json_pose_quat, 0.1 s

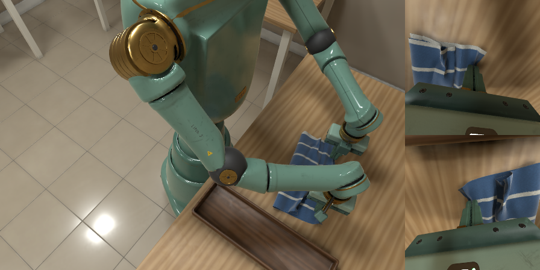R 503 -87 13, 0 0 -100, -98 -18 0, 2. L 463 110 13, 0 0 -100, 99 17 0, 2. Base. Camera 407 -533 878, -33 43 -84, 80 60 0
{"right": {"position": [0.503, -0.087, 0.013], "rotation": [0.001, -0.768, 0.641, -0.002], "gripper": 0.002}, "left": {"position": [0.463, 0.110, 0.013], "rotation": [0.002, 0.645, 0.764, -0.001], "gripper": 0.002}, "base": [0.000, 0.000, 0.000]}

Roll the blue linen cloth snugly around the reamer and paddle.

{"right": {"position": [0.501, -0.088, 0.012], "rotation": [-0.002, -0.767, 0.641, -0.001], "gripper": 0.003}, "left": {"position": [0.462, 0.111, 0.011], "rotation": [0.000, 0.645, 0.764, -0.003], "gripper": 0.003}}
